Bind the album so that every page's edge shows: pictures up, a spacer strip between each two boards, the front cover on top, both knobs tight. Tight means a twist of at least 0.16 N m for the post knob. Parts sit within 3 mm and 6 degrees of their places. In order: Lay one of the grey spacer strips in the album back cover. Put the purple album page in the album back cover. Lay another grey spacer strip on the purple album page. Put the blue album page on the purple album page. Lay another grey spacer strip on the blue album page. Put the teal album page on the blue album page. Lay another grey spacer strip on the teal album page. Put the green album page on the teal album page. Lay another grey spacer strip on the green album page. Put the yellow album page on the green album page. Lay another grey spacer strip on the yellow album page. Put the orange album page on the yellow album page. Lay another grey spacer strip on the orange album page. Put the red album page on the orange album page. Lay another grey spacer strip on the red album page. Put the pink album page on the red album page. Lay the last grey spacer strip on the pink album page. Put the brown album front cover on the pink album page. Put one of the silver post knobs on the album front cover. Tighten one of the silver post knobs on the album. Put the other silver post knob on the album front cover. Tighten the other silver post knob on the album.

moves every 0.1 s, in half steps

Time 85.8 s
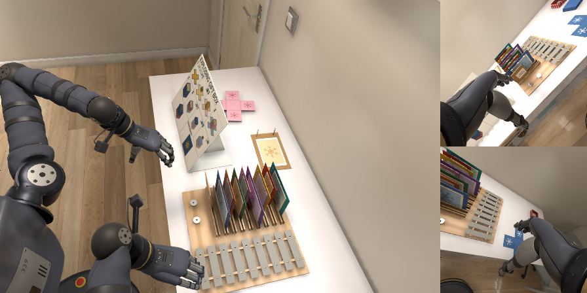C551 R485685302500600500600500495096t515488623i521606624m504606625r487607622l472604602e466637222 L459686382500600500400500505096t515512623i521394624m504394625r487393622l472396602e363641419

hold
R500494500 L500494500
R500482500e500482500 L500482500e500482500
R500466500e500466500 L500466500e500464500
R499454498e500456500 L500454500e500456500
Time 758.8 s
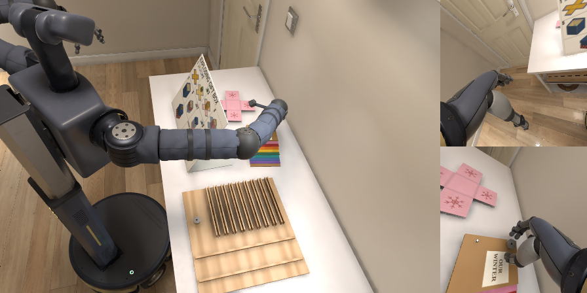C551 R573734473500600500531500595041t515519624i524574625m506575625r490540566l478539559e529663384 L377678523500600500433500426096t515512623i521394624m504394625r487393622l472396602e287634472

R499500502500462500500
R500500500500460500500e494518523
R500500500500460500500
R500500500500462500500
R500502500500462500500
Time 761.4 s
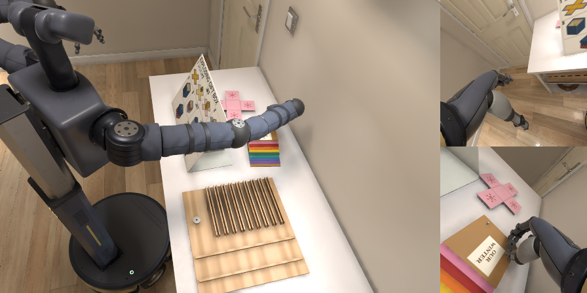C551 R573734473500600500472500596021t515527624i524563625m507563625r490540566l478539559e524672401 L377678523500600500433500426096t515512623i521394624m504394625r487393622l472396602e287633472

R500500500500502500500t501509499i499493499m500499499
R500500500500514500500t501513497i499491498m500497498r500500497l501500497
R500502500500526500500t501513497i499492498m500496498
R500502500500532500500r500500497
R500502500500534500500r500500497l501500498e512484455
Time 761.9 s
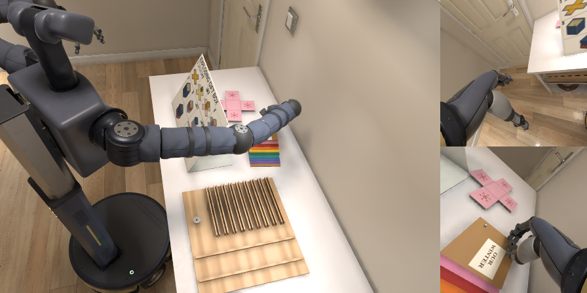C551 R573735473500600500487500599018t513529624i525561626m507563624r490540563l479539557e526671394 L377678523500600500433500426096t515512623i521394624m504394625r487393622l472396602e287633472

R500502500500534500500t503512497m499496499l500500498
R500502500502534499500t504513497r500500497l500500498
R500502500502532499500i498493498m499495499r500500497l500500498
R502502499500530500500l500501498
R502502499500520500500t504512497i498494498m500496498r500501498l500501498
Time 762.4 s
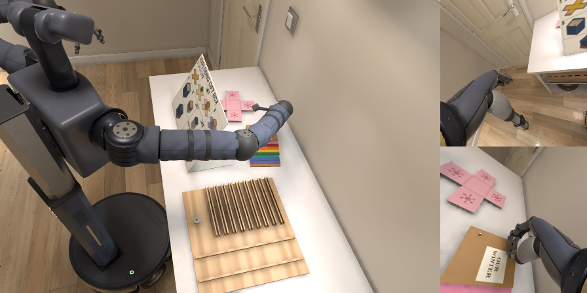C551 R573735473500600500517500599018t514529624i524561626m506563625r491540559l479540553e528666385 L377678523500600500433500426096t515512623i521394624m504394625r487393622l472396602e287633472

hold
hold
Rt503513497i499492498r499501499l500501499
Rt503515496m500495499
R500502500500502500500t503516495i498491497m500494498r499501499l500501499
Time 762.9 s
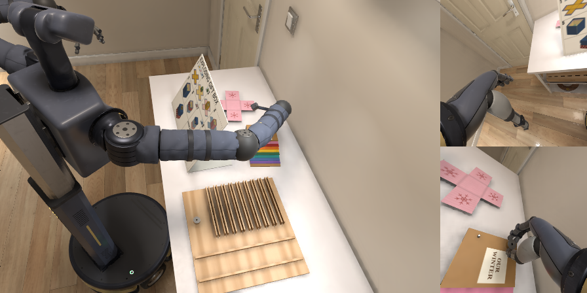C551 R573735473500600501520499598018t514529624i525562626m506563625r490541557l478541552e529666385 L377678523500600500433500426096t515512623i521394624m504394625r487393622l472396602e287633472

R500502500498514501500r500501499
R500502500498526501500e501474498
R502502499500532500500r500501499 Le500500500
R502502499500534500500t503511497i499493498m500496498
R502502499500534500500
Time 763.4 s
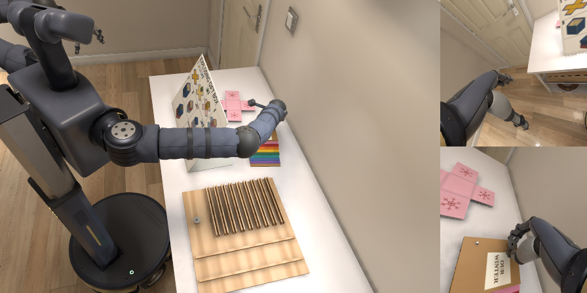C551 R573735473500600500541500591018t514529624i524562626m506563625r490543556l478542551e529661384 L377678523500600500433500426096t515512623i521394624m504394625r487393622l472396602e287633472

R502502499500534500500t503513497i499492498e499464511 Le500502500
R500500500500534500500t503512497m500496499
R500500500498532501500t503514497i498492498m500495499e499484511
R500502500500520500500t503512497m500495499
R502502499500508500500t502511497i498493498
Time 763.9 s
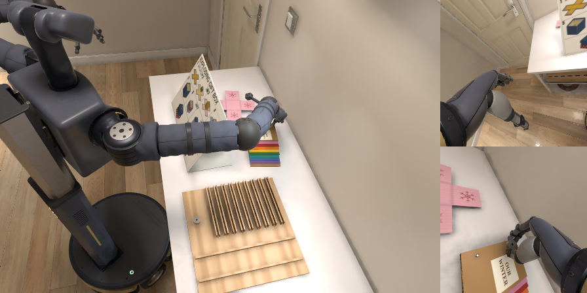C551 R573735473500600500564500577017t515530624i524561626m506563625r490543556l478542551e529655386 L377678523500600500433500426096t515512623i521394624m504394625r487393622l472396602e287633472

Ri499494498
Rt502512497m500495498
Rt502514496i498493497m500494497
R499502498500502500500t502515496i498492498m499493497
R499502498500514500500
R500502500500526500500
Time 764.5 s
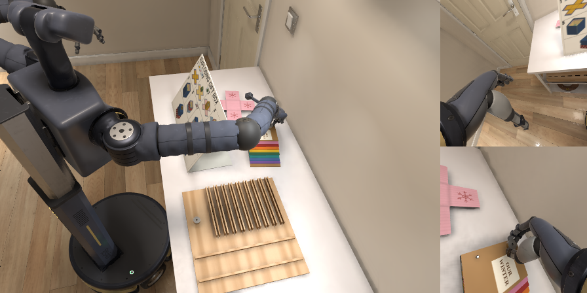C551 R573735473500600500568500574017t515530624i524561626m506563625r490543556l478542551e529654386 L377678523500600500433500426096t515512623i521394624m504394625r487393622l472396602e287633472

R500502500500532500500e498502509
R500502500500534500500
R500502500500534500500
R500502500500534500500
R500502500498534501500
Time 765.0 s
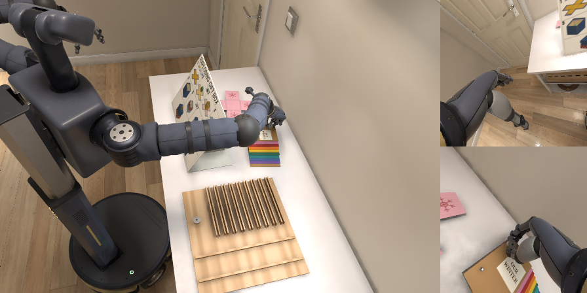C551 R573735473500600501587500550017t515530624i524561626m506563625r490543556l478542551e528654390 L377678523500600500433500426096t515512623i521394624m504394625r487393622l472396602e287634472

R500500500498532501500
R498500501500520500500
hold
Rt502510497i499494498m500495498
Rt502511497i499493498m500494498
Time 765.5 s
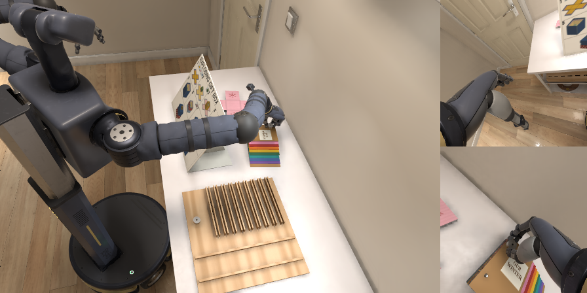C551 R573735473500600500593500536017t515530624i524561626m506563625r490543556l478542551e528655392 L377678523500600500433500426096t515512623i521394624m504394625r487393622l472396602e287634472

R500502500500502500500t502510497i499494498m500495498
R500502500500514500500
R498502501500526500500t502511497
R498502501498532501500t502513497i498493498m500494498
R500500500498534501500t503514496m500492497
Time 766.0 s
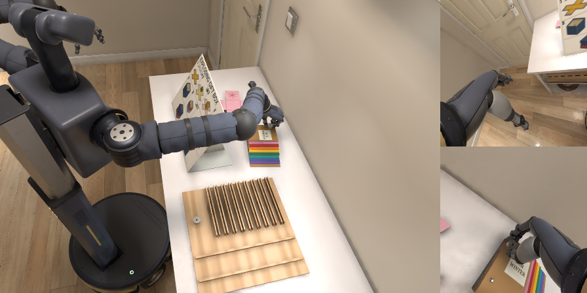C551 R573735473500600500598500518017t514530624i524560626m506564625r490543556l478542551e527655396 L377678523500600500433500426096t515512623i521394624m504394625r487393622l472396602e287634472

R500502500500534500500i498492497
R500502500500534500500
R500502500500534500500t502513497i499493498
R500502500500532500500t502514496e489500534
R498500501500520500500
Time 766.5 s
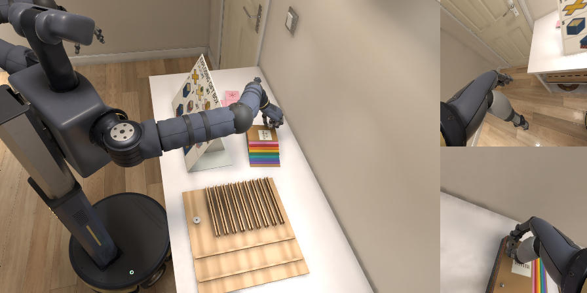C551 R573735473500600500599500488017t514530624i524560626m506564625r490543556l478542551e525656403 L377678523500600500433500426096t515512623i521394624m504394625r487393622l472396602e287634472

Rt503514496i498493497
R500502500t503512497i498494498m500493498
Rt503513496i498493497m500492497
Rt502511497i499494498m500494498
Rt501504499i500498499m500498499
Rt500499500i500501500m500501500
Rt500498500i500502500m500502500
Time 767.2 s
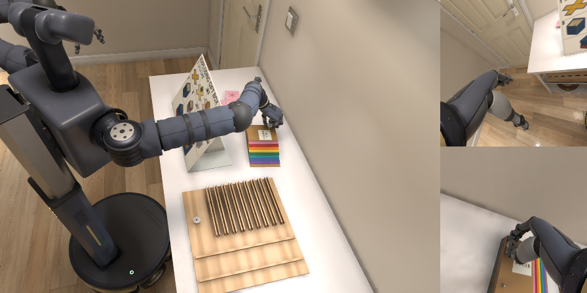C551 R573735473500600500599500487019t514529624i524561625m506564625r490543556l478542551e524656405 L377678523500600500433500426096t515512623i521394624m504394625r487393622l472396602e287633472

Rt500497500i500503500m500503500
Rt500496500i500504500m500504500
Rt500491500i500512500m500510500r500500503l501498502
Rm500507500r500499504l500498505
Rr500498507l500499504
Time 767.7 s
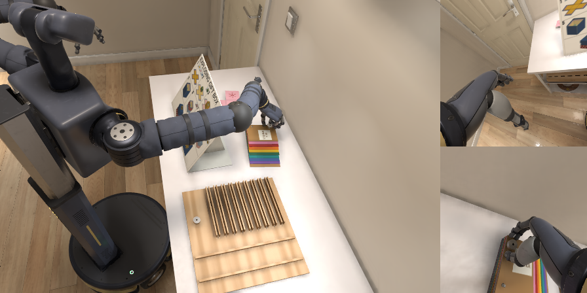C551 R573735473500600500599500487037t514521624i524572626m506574625r490542558l479540553e524656405 L377678523500600500433500426096t515512623i521394624m504394625r487393622l472396602e287633472

Rt501498500i500502500r500499504l500499503
R500498500500498500500r500501503l500500502
R500498500500484500500r500500502
R502498499500470500500r500500502l500500502
R501498498500464500500
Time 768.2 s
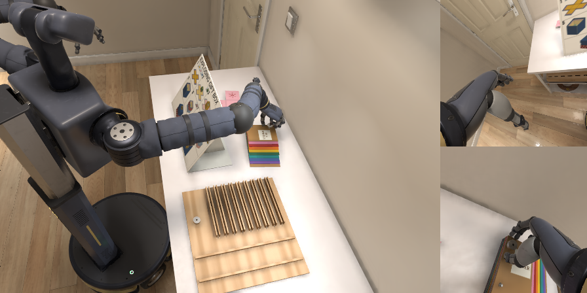C551 R573735473500600500600500498041t515519624i524574625m506574625r490541564l478540557e525656402 L377678523500600500433500426096t515512623i521394624m504394625r487393622l472396602e287633472

R499498498500462500500r500500502l501500502
R500498500500460500500
R500498500500462500500r500499501
R500498500500462500500
R498500501500462500500l500499501e505494474
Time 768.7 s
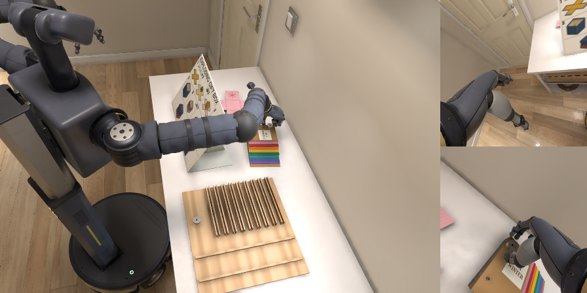C551 R573734473500600499594500533041t515519624i524574625m506574625r490540566l479540559e528655393 L377678523500600500433500426096t515512623i521394624m504394625r487393622l472396602e287633472

R499500498500462500500
R499500498502462501500
R501502498501462502500
R500500500500462500500
R502500499500462500500
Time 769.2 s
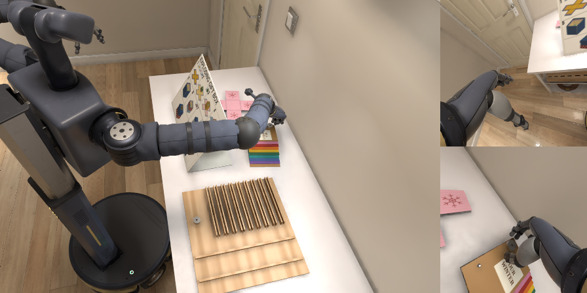C551 R573734473500600500577500564041t515519624i524574625m506574625r490540566l479539560e529655387 L377678523500600500433500426096t515512623i521394624m504394625r487393622l472396602e287633472

R499500498500462500500
R499500498502462499500
R500500500502462499500
R502500499500462500500
R502500499500462500500
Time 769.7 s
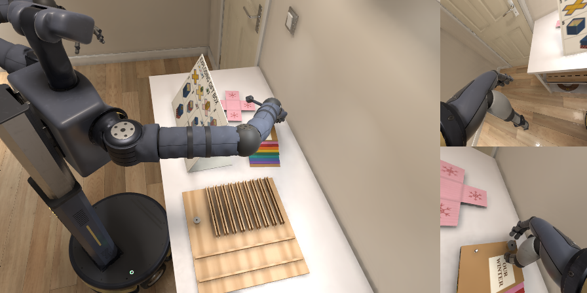C551 R573734473500600500550500587041t515519624i524574625m506574625r490540566l479539560e529659384 L377678523500600500433500426096t515512623i521394624m504394625r487393622l472396602e287633472

R500502500500462500500
R500500500500460500500
R500500500500460500500
R500500500500462500500
R500500500500462500500
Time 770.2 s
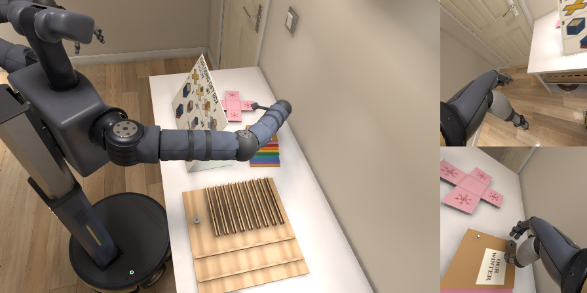C551 R573735473500600500517500599041t515519624i524574625m506574625r490540566l479539560e528667385 L377678523500600500433500426096t515512623i521394624m504394625r487393622l472396602e287633472

R498500501500460500500
R499500498500460500500
R500500500500462500500
R500500500499462498500
R500502500499464498500
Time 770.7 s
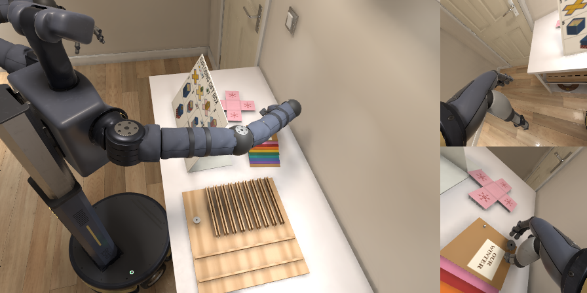C551 R573734473500600500481500598041t515519624i524574625m506574625r490540566l479539560e526672396 L377678523500600500433500426096t515512623i521394624m504394625r487393622l472396602e287633472

R500500500500478500500
hold
hold
hold
hold
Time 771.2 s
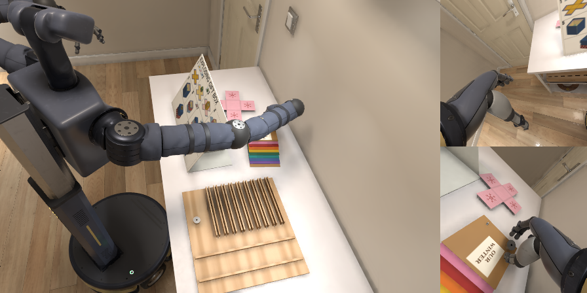C551 R573734473500600501472499596041t515519624i524574625m506574625r490540566l479539560e524672401 L377678523500600500433500426096t515512623i521394624m504394625r487393622l472396602e287633472

hold
R501500498t500504500i500495500m500496500
R503500495t500505500
Rt500505500i500495500m500496500
Rt500504500i500494500m500496500
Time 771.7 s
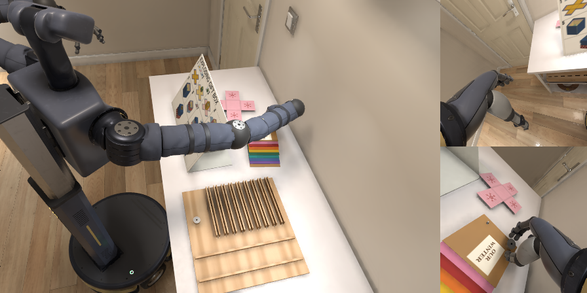C551 R573735472500600500472500596032t515523624i524569625m506570625r490540566l479539560e524672401 L377678523500600500433500426096t515512623i521394624m504394625r487393622l472396602e287633472

Rt500504500i500495500m500496500
Rt500504500i500494500m500496500
Rt500504500i500494500m500496500
Rt500504500i500499500m500496500
Rt500505500m500496500
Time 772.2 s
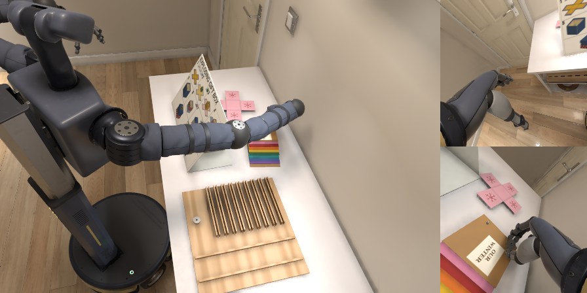C551 R573734473500600500472500596021t515528625i524564626m506564625r490540566l479539560e524672401 L377678523500600500433500426096t515512623i521394624m504394625r487393622l472396602e287633472

Rt500499500m500496500
Rt500501499i500497499m500501500
Rt500507498i499494499m500498499l500501499
R500502500500512500500t501513497i499492498m500496498r500500497l501500497
R500502500500526500500t501516496i498491498m500493498l501500497e517488451
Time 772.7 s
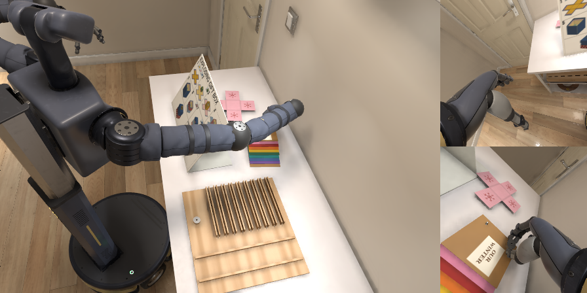C551 R573735473500600500478500597018t515530624i524563626m506562625r490540564l479539558e525672399 L377678523500600500433500426096t515512623i521394624m504394625r487393622l472396602e287633472

R499502498500534500500r500500497l501500497
R498502499500534500500r500500497l501500497
R498502501500534500500t503514496m499494497r500500497
R500502500500534500500t504514496i499492497r500500497l500500498
R500502500500534500500t505514496r500500497l500500498
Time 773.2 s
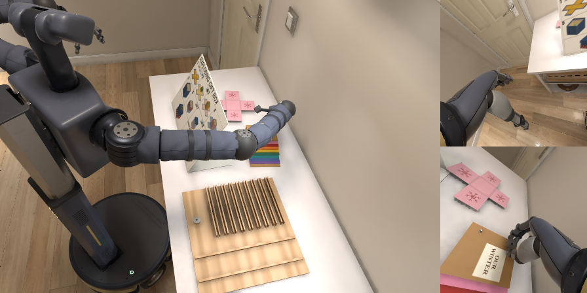C551 R573735472500600500509500600017t513530624i524563626m506562625r490540560l479539554e528668387 L377678523500600500433500426096t515512623i521394624m504394625r487393622l472396602e287634472

R500502500500530500500
R500502500500518500500r500501498l500501498
hold
R500502500500502500500
Rr499501499l500501499
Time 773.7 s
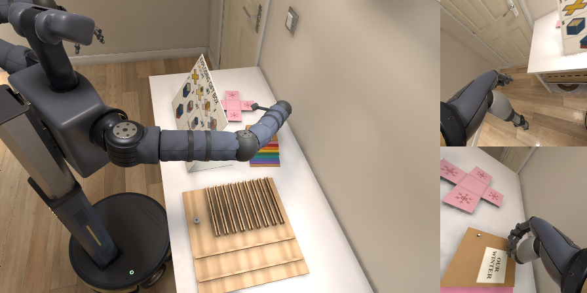C551 R573735472500600500521500598017t514530624i524563625m506562624r490541557l479540552e529666384 L377678523500600500433500426096t515512623i521394624m504394625r487393622l472396602e287634472

hold
R500500500500502500500
R500500500500514500500r500501499l500501499
R501502502500526500500
R501502502500532500500
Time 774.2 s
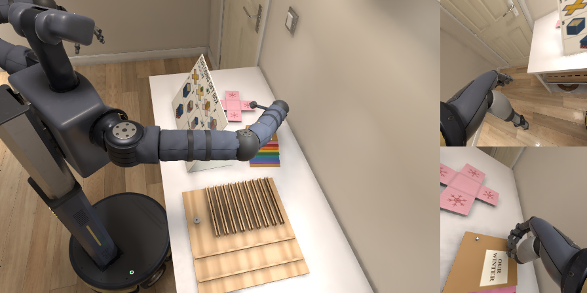C551 R573735472500600500533500594017t514530624i524563625m506561624r490542556l478542551e529664384 L377678523500600500433500426096t515512623i521394624m504394625r487393622l472396602e287634472

R500502500500534500500e502472499
R498502501500534500500
R499502502500534500500
R499500502500534500500
R498500501500532500500e498472513
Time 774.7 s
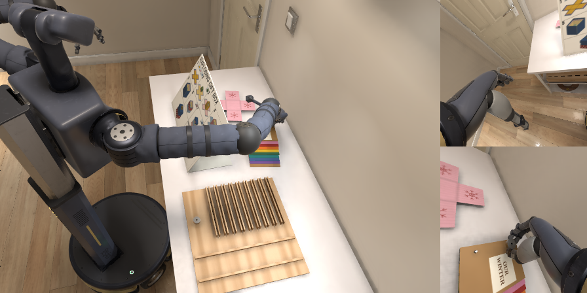C551 R573735472500600500560500580017t514530624i524563625m506562624r490542556l478542551e529657384 L377678523500600500433500426096t515512623i521394624m504394625r487393622l472396602e287634472

R500502500500520500500
Rt505515496i498491498r500501500
hold
hold
R501502502498514501500
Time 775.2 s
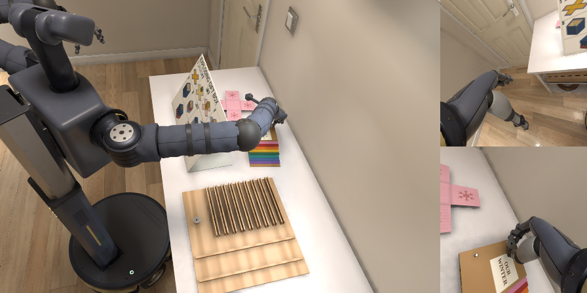C551 R573735472500600500565500576017t515530624i524563626m506561624r490543556l478542551e529655386 L377678523500600500433500426096t515512623i521394624m504394625r487393622l472396602e287634472

R499502502498528501500
R499502502500534500500
R501502502502534499500
R501502502500534500500e499510511
R500502500500534500500
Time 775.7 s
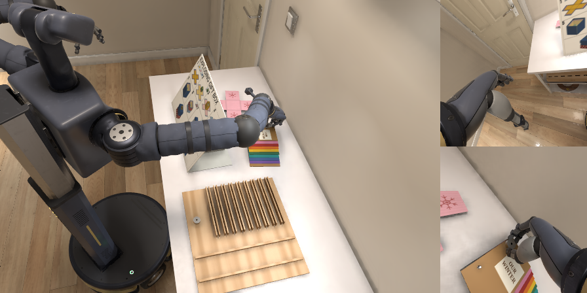C551 R573735473500600500585500553017t515530624i524563626m506561624r490543556l478542551e528654389 L377678523500600500433500426096t515512623i521394624m504394625r487393622l472396602e287634472

R500502500500534500500m500496499
R500502500500532500500
R500502500498522501500
hold
R502502499
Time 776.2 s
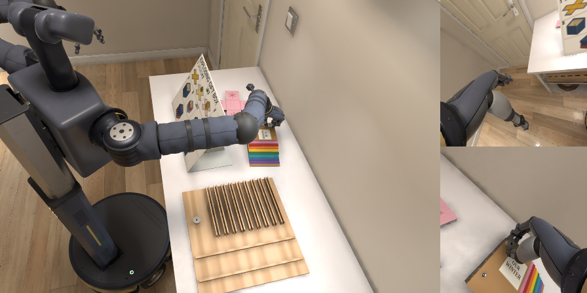C551 R573735473500600500593500536017t516531624i524563626m506561625r490543556l478542551e528655392 L377678523500600500433500426096t515512623i521394624m504394625r487393622l472396602e287633472

R502502499500500500500
R502502499500502500500
R502502499500514500500
R502502501500526500500
R501502502500532500500
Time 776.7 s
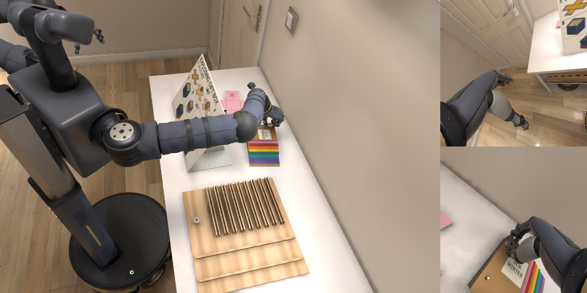C551 R573735473500600500597500524017t516530624i524563626m506561625r490543556l478542551e527655394 L377678523500600500433500426096t515512623i521394624m504394625r487393622l472396602e287633472

R500502500500534500500
R500502500500534500500
R502502499498534501500
R502502499498534501500
R502502499500532500500t502514496i498490497e489498533
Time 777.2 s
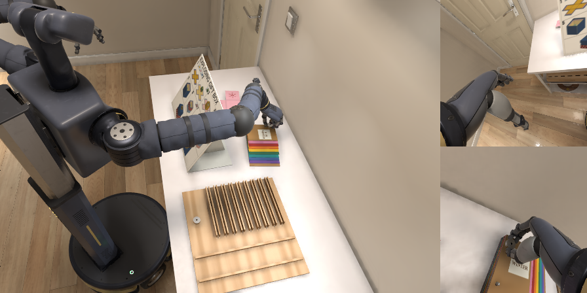C551 R573735473500600500600500493017t516530624i524563626m506561625r490543556l478542551e526657401 L377678523500600500433500426096t515512623i521394624m504394625r487393622l472396602e287633472

R500502500500520500500
hold
R502502499
hold
Rt503511497i499493498m500497499
Rt501504499i500498499m500499499
Rt500499500i500501500m500501500
Rt500498500i500502500m500502500
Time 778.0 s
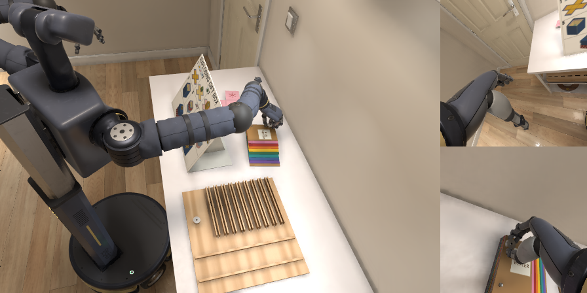C551 R573735473500600500599500487019t514529624i524564626m506562625r490543556l478542551e525656404 L377678523500600500433500426096t515512623i521394624m504394625r487393622l472396602e287634472

Rt500497500i499503500m500504500
Rt500496500i500504500m500505500
Rt500491500i500510500m500510501r500499502l500498504
Rr500498506l500499503
Rt501495500r500499504l501498506
